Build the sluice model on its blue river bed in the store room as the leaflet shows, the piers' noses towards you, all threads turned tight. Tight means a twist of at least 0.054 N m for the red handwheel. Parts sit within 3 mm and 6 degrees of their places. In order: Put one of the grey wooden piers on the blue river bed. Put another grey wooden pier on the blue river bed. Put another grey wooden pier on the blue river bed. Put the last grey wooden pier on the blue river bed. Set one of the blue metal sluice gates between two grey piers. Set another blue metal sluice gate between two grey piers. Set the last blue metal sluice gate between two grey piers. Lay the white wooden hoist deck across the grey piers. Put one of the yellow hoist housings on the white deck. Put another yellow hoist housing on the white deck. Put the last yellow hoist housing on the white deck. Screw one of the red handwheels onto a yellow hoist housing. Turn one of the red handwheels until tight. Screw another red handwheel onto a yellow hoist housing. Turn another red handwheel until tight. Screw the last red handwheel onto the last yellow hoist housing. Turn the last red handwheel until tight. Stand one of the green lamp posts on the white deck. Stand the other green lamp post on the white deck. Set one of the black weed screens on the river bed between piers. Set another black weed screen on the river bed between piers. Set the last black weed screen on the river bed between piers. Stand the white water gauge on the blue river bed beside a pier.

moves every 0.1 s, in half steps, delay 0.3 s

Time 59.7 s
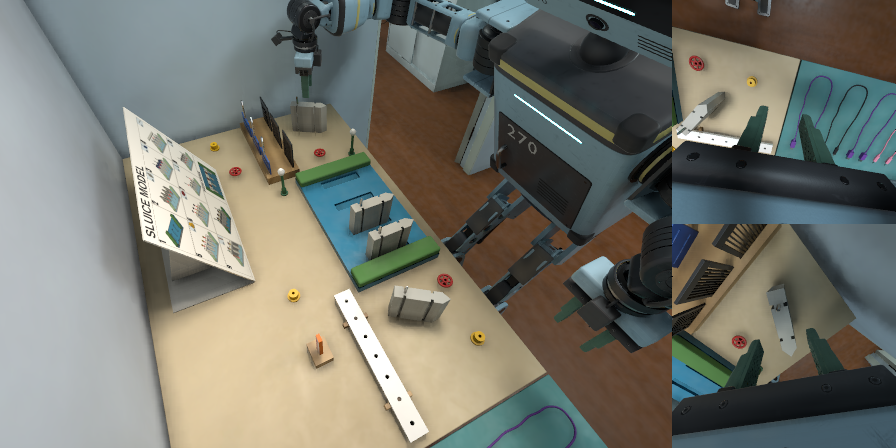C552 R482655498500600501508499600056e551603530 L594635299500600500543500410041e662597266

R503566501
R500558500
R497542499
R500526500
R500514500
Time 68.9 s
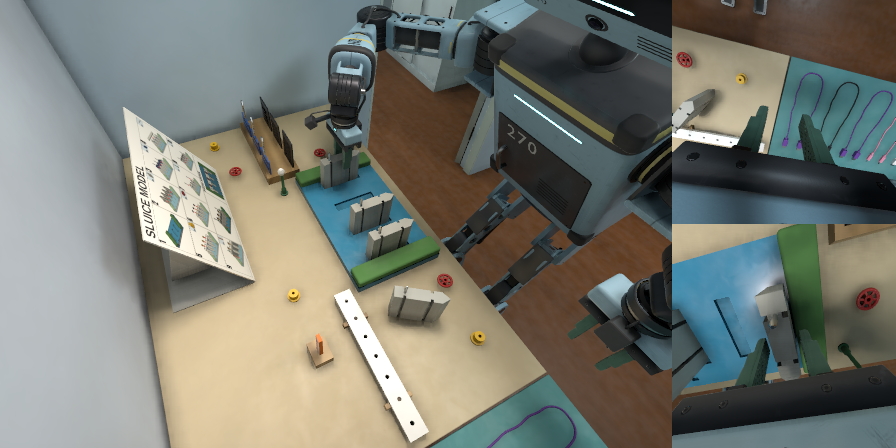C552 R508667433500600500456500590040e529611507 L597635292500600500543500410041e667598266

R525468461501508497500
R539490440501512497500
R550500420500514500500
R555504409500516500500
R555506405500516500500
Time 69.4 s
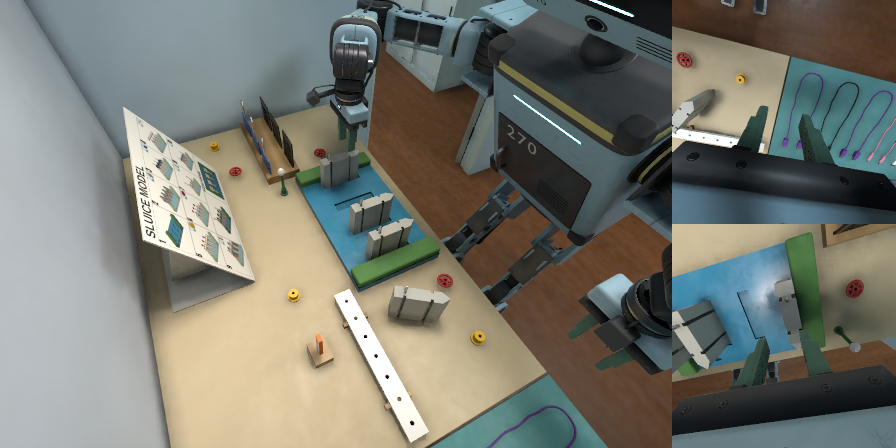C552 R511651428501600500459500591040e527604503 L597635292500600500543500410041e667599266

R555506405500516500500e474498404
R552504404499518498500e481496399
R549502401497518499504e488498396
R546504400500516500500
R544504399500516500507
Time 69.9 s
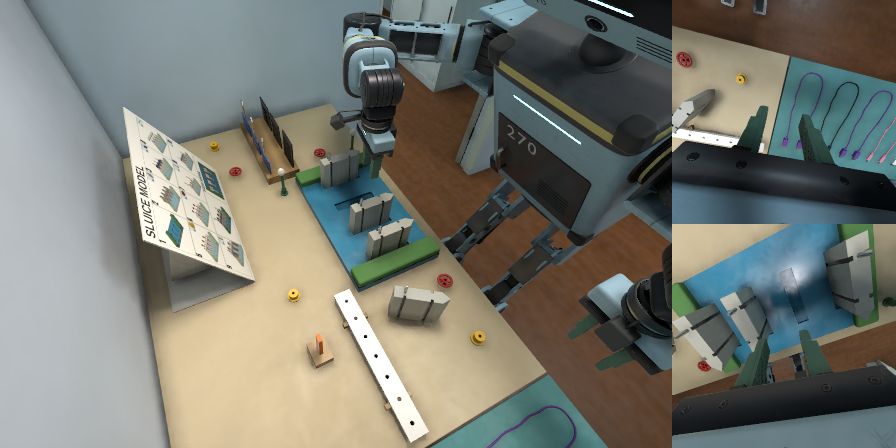C552 R526651404501600501473499596040e518605480 L597635292500600500543500410041e667599266

R542506399497518499500
R539506398497518499505
R536504397500516500500
R532504397500516500500
R529504396498516501500
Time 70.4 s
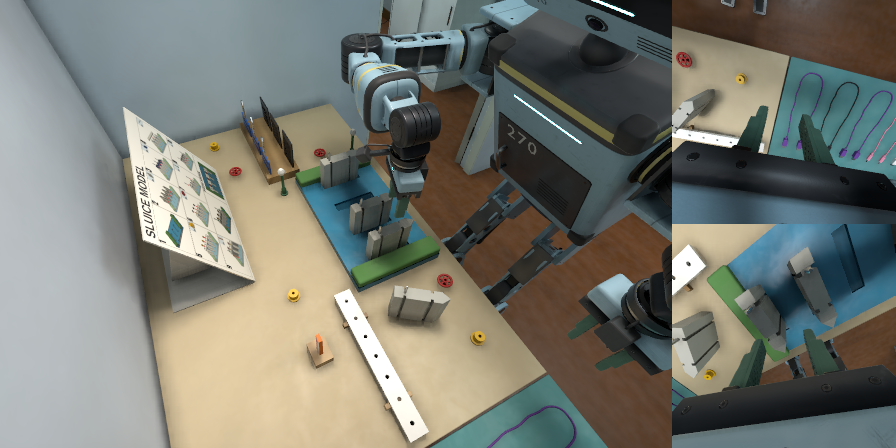C552 R538652376501600501490499600049e517605450 L597635292500600500543500410041e667598266

R527504395498516501500
R524504398498516501500
R520504409500514500505
R514502431500510500500
R508502457498506501500
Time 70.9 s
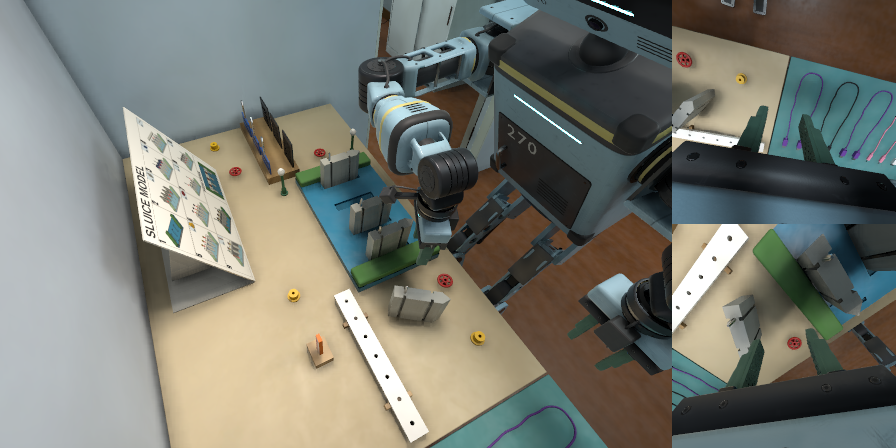C552 R546654347501600501506499600054e528605421 L597635292500600500543500410041e667598266

R501500482498504501497
R498500494
hold
hold
hold
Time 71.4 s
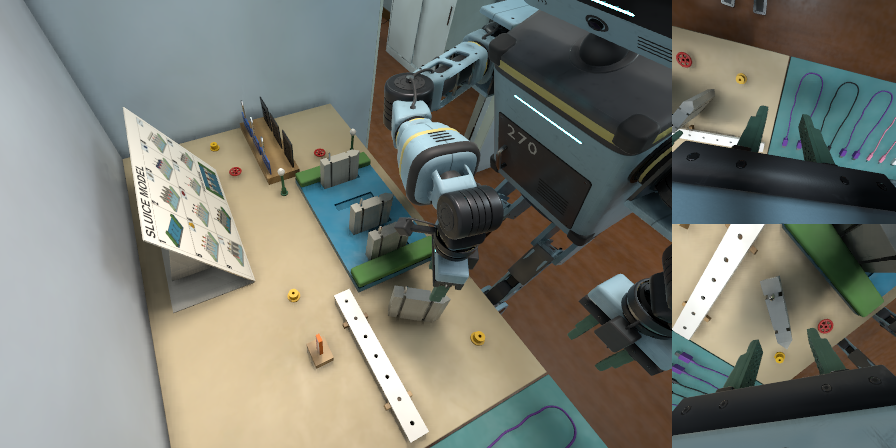C552 R550654331501600501515498599056e538604406 L597635292500600500543500410041e667598266

hold
R496510500498500501500
R491524499
R490544498
R493560499498500501500
R497564499
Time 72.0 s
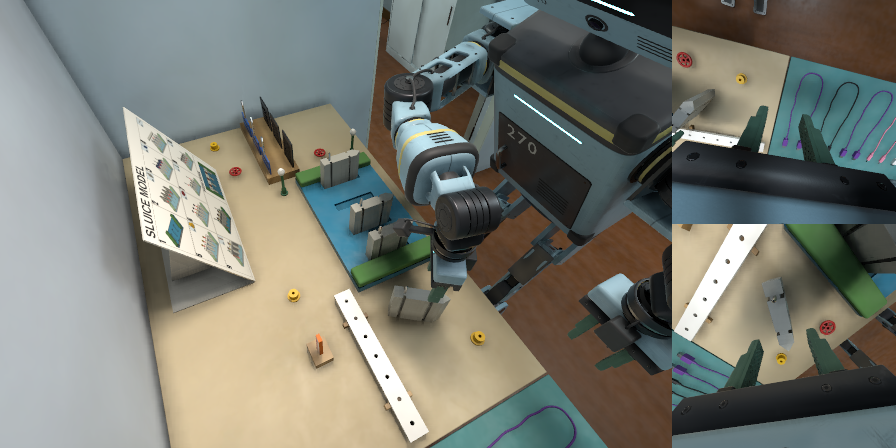C552 R549656331501600500516500599056e538604407 L597635292500600500543500410041e667598266

R497560499
R499544498
R500528500
hold
R500504500
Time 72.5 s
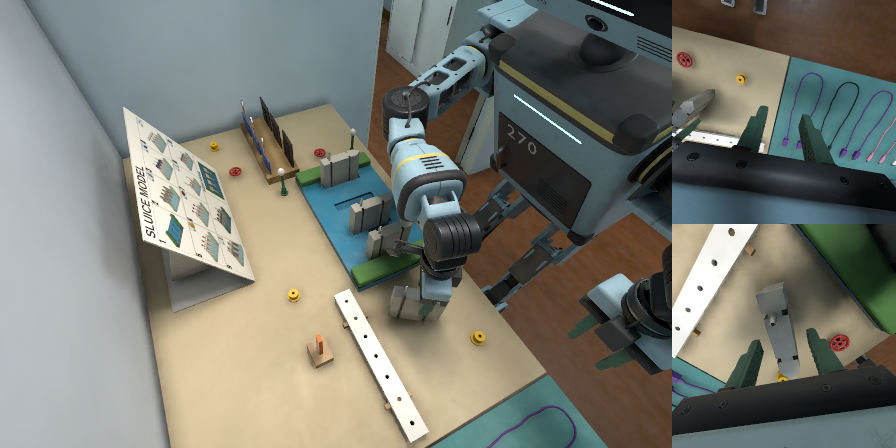C552 R548672331501600500515500599056e538612407 L597635292500600500543500410041e667598266

R500500500500500500460
R500500500500500500460
R500500500500500500460
R500500500501500502461
hold
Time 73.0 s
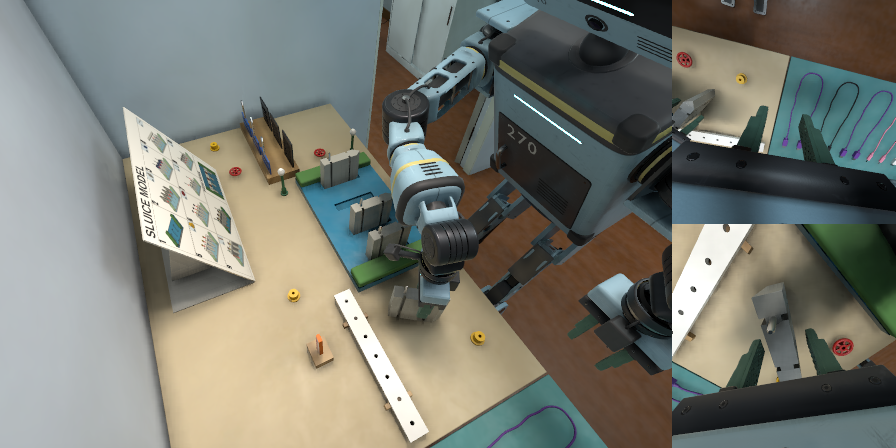C552 R548674331501600499515500599046e539614407 L597635292500600500543500410041e667598266

R500500500500500500500
hold
hold
R500486500
R500468500
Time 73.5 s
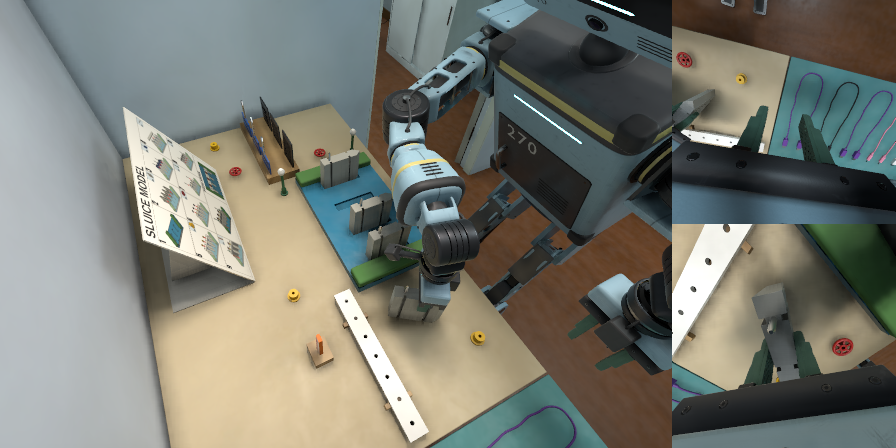C552 R548674331500600500515500599026e539614407 L597635292500600500543500410041e667598266

R500440500
R502416499
R500400500
R503396501
R502398504
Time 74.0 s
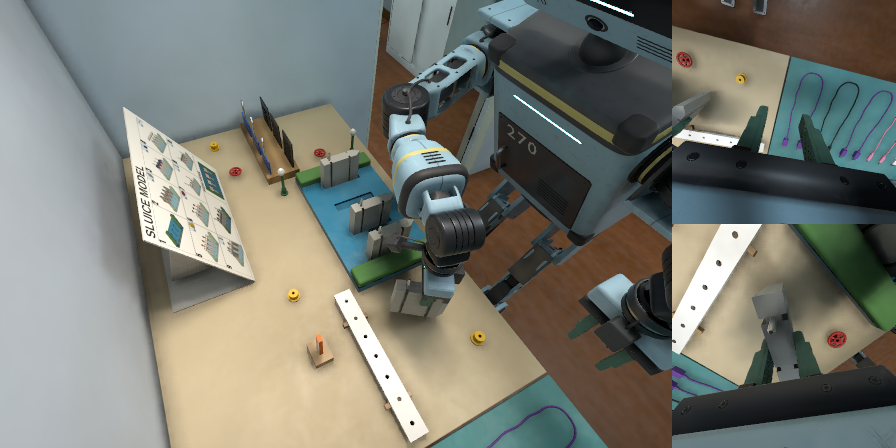C552 R548665331500600500516500599026e538610407 L597635292500600500543500410041e667598266

R499404507500498500500
R492422521500494500500
R484442539500492500500
R476466560500488500500e460470559
R469486581502482499500e451476573
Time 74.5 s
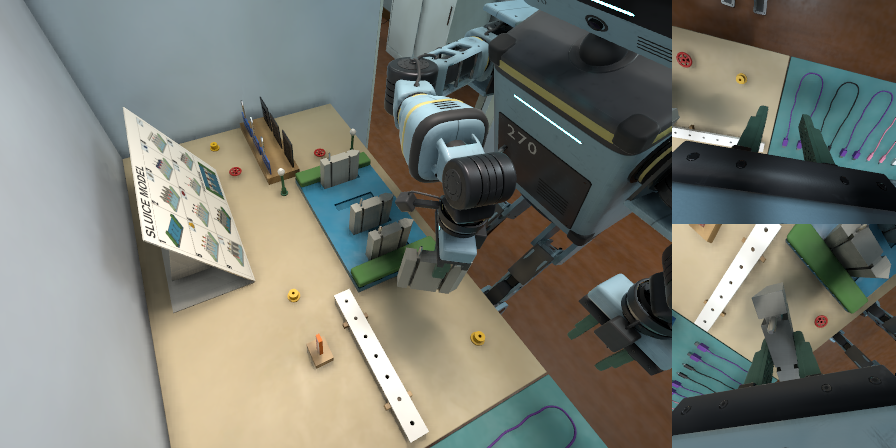C552 R548637332500600499514501599026e538596407 L597635292500600500543500410041e667598266

R463496592502480499500e449494583
R461500597500480500500
R460502600500480500500
R462504599502480499500
R461502597502480499500e474494596
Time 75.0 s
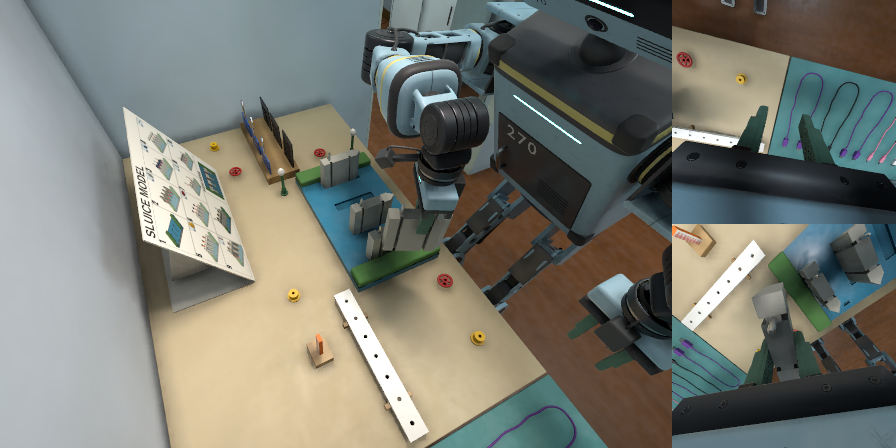C552 R540631352500600499500501600026e527590424 L597635292500600500543500410041e667599266

R461502597502480499500e481486602
R461500597500480500500e487494601
R461502597500478500500e492504599
R461502597500478500500
R463504596502480499500
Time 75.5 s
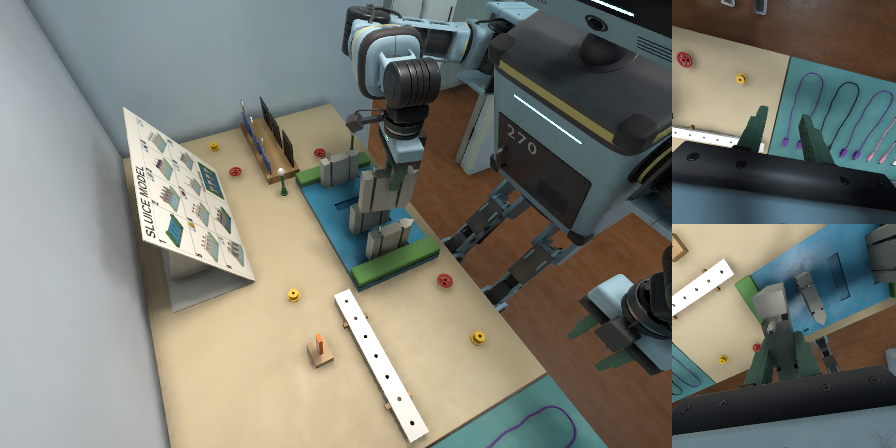C552 R530632379501600500480501598026e518590451 L597635292500600500543500410041e667598266

R463504592503482501500
R468514583503484501500
R477534562500486500500
R484556539500490500500
R489578520e506532524
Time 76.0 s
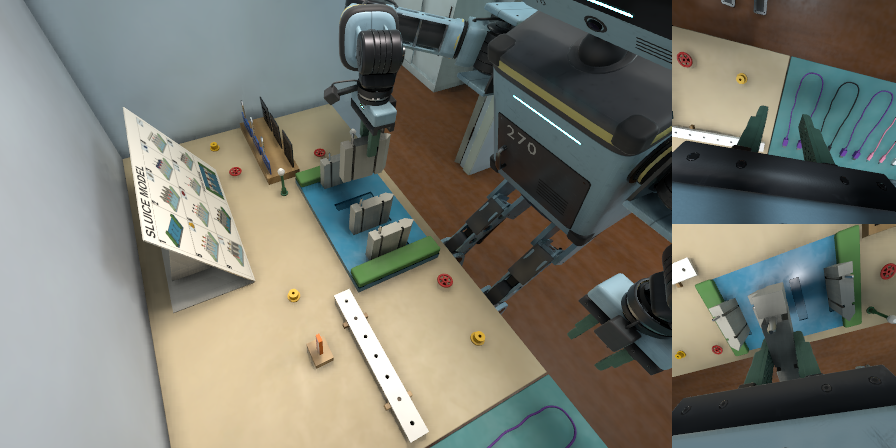C552 R520633405500600500462500592026e519593478 L597635292500600500543500410041e667599266

R494594507e504534514
R498596501
R500588500
R500564500
R499540498
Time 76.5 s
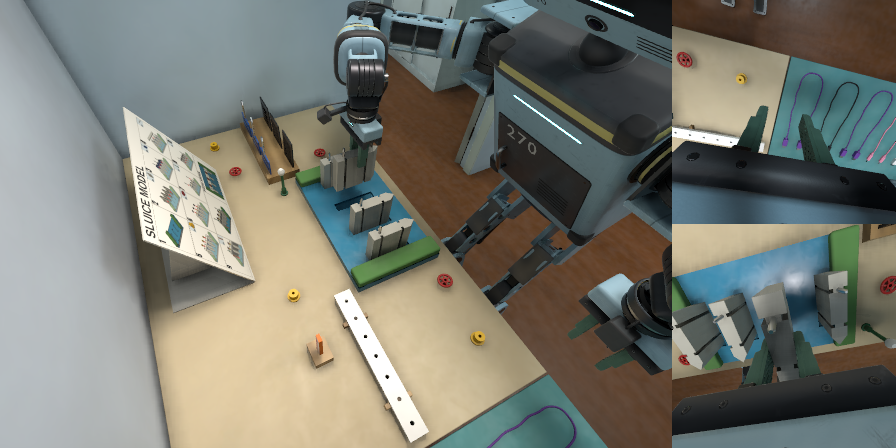C552 R517653413501600500456500590026e521602489 L597635292500600500543500410041e667598266

R499518498
hold
hold
hold
R504502500
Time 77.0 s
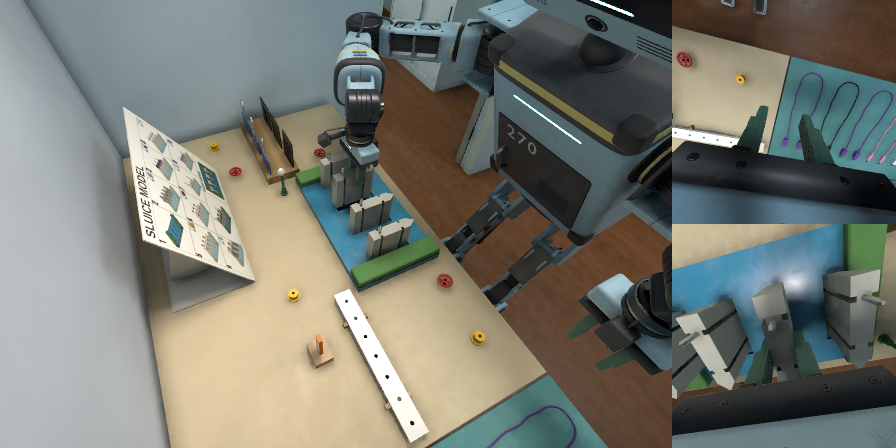C552 R517666413501600500456501590026e521609490 L597635292500600500543500410041e667598266

R507508501
R506510499502500499500
R504510500
hold
hold
hold
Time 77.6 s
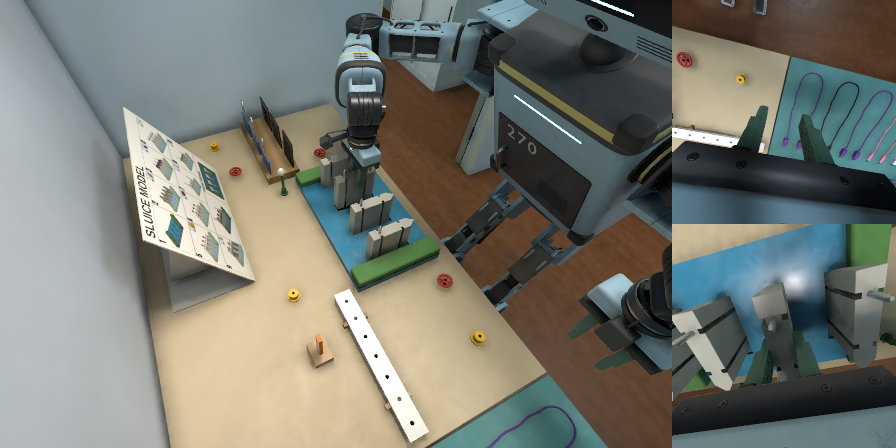C552 R518668413501600500456500590026e521610490 L597635292500600500543500410041e667598266

R500506500
R500512500
R500514500
R500512500
R500508500
hold
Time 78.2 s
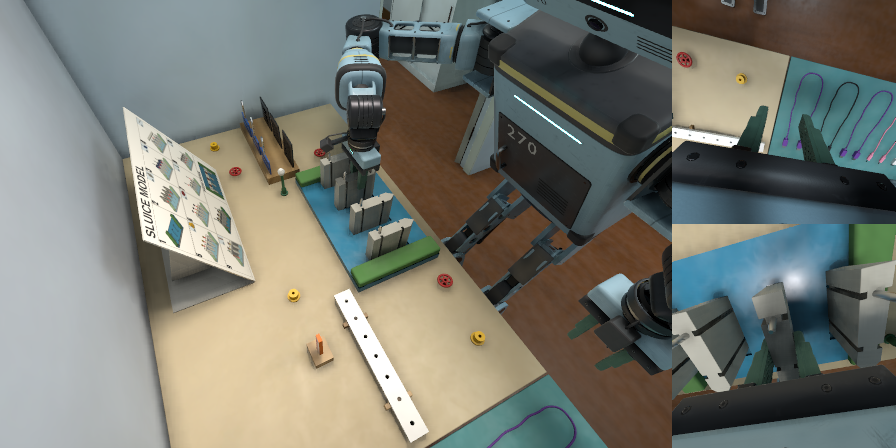C552 R518670413501600500456500590026e521611489 L597635292500600500543500410041e667598266

hold
R500500500
R500500500500500500515
hold
hold
hold
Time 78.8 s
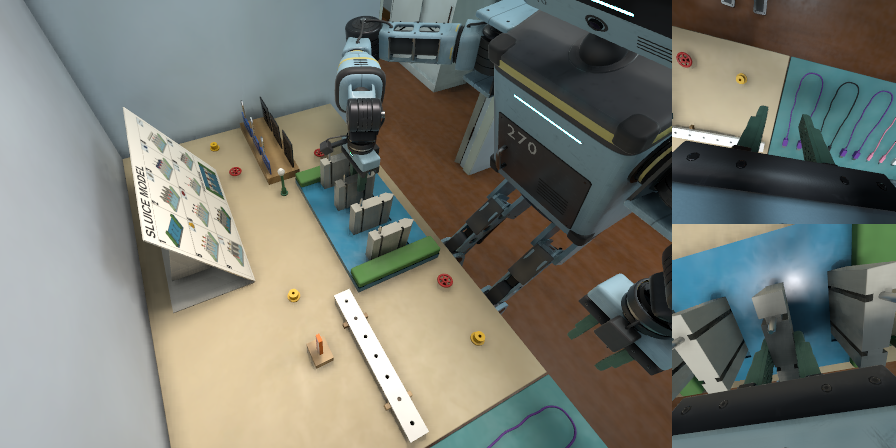C552 R518671413501600501456500590026e521611489 L597635292500600500543500410041e667598266

hold
hold
R500488500
R500474500
R500454500
R502438499e498468501
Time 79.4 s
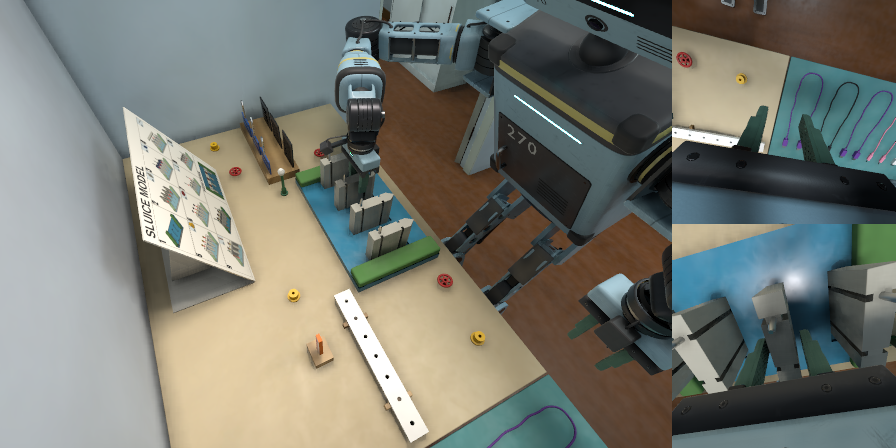C552 R518671413501600501456500590041e521611489 L597635292500600500543500410041e667598266

R500430500e498462501
R501432502
R501450502
R500468500
R500486500
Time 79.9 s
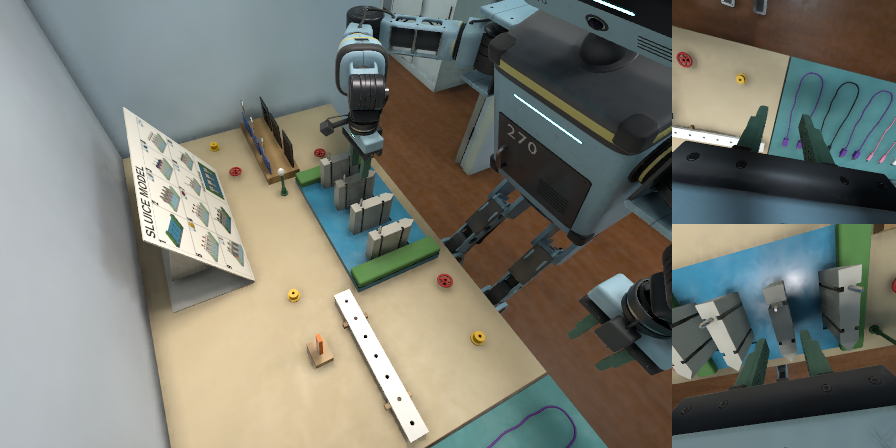C552 R518656413501600501456500590041e521605489 L597635292500600500543500410041e667598266

hold
hold
B501500500
B509496500
B523491500
B536486500
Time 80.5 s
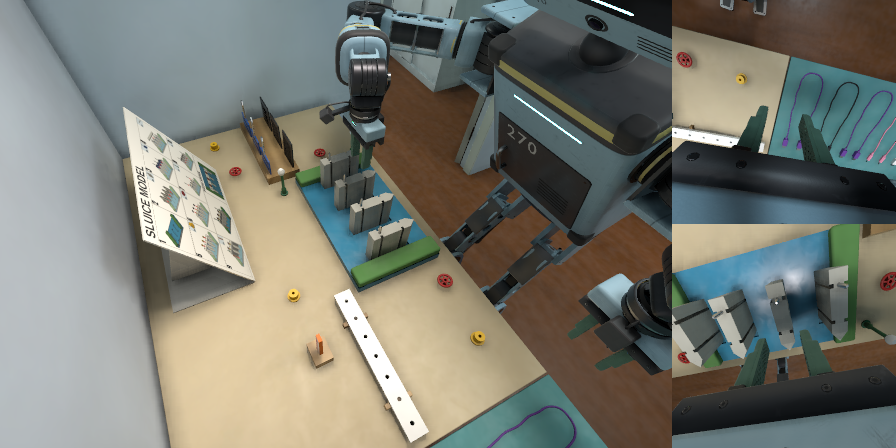C552 R518650413501600501456500590041e521601489 L597635292500600500543500410041e667598266

B544483500
B545482501
B539485501
B526490500
B511496500
